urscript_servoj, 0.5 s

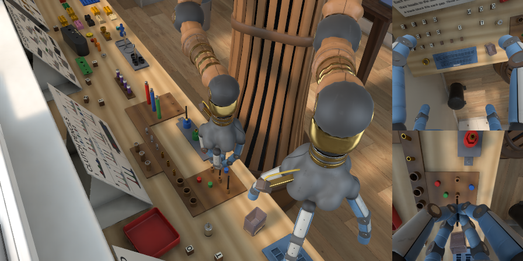R joints -6 24 -36 80 14 -98 -59, 610 74 112, 0 0 -100, -19 98 0, 0, tips 0 -9 179, 9 0 180, 0 11 180, -10 0 179. L joints 7 52 3 62 -2 -113 80, 849 359 360, 0 0 -100, 0 -100 0, 195, tips 0 110 179, 110 0 179, 0 -110 179, -110 0 179. Torso joints 511. Camera 1302 361 1020, -61 -33 -72, -45 89 -2
servoj([-0.0968, 0.4163, -0.6348, 1.3902, 0.2414, -1.7184, -1.0380]) # right
rq_move(254) # right
set_thumb([0.000, -0.009, 0.179]) # right
set_index([0.009, 0.000, 0.180]) # right
set_middle([0.000, 0.011, 0.180]) # right
set_ring([-0.010, 0.000, 0.179]) # right
servoj([0.1294, 0.8996, 0.0453, 1.0787, -0.0396, -1.9746, 1.3976]) # left
rq_move(0) # left
set_thumb([0.000, 0.110, 0.179]) # left
set_index([0.110, 0.000, 0.179]) # left
set_middle([0.000, -0.110, 0.179]) # left
set_ring([-0.110, 0.000, 0.179]) # left
set_torso([0.511])

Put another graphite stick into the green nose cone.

servoj([0.0432, 0.2453, -0.6434, 1.6878, 0.1508, -1.8772, -1.1347]) # right
rq_move(255) # right
set_thumb([0.000, 0.002, 0.173]) # right
set_index([-0.007, 0.000, 0.170]) # right
set_middle([0.000, -0.006, 0.169]) # right
set_ring([0.005, 0.000, 0.170]) # right
servoj([0.1295, 0.8992, 0.0453, 1.0796, -0.0396, -1.9748, 1.3975]) # left
